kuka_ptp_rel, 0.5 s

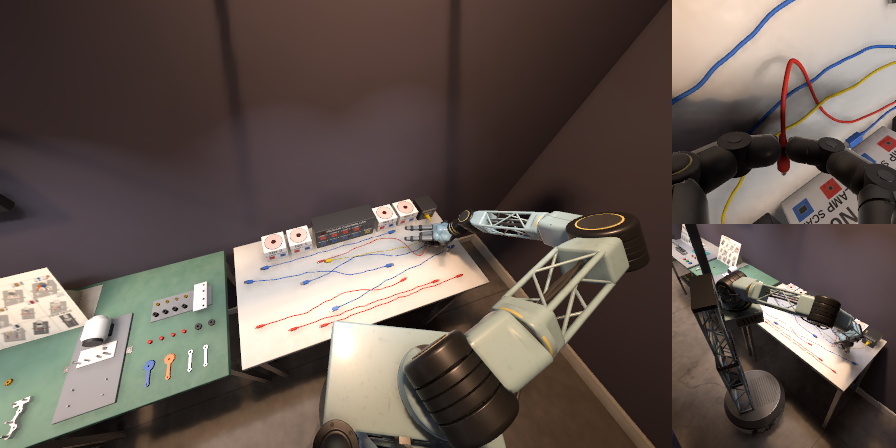R joints 55 81 42 87 -33 32 -97, 723 -189 955, 13 43 -89, 4 90 44, 3, tips 0 -15 156, 30 122 159, 0 12 159, -30 124 157. Torso joints 849. Base. Head 6 53. Camera 14 210 1992, 60 6 -80, 10 -100 0

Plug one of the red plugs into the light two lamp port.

PTP_REL {A1 -8.84, A2 9.16, A3 6.61, A4 -19.55, A5 0.52, A6 21.10, A7 -16.64}
GRIP(0.0)
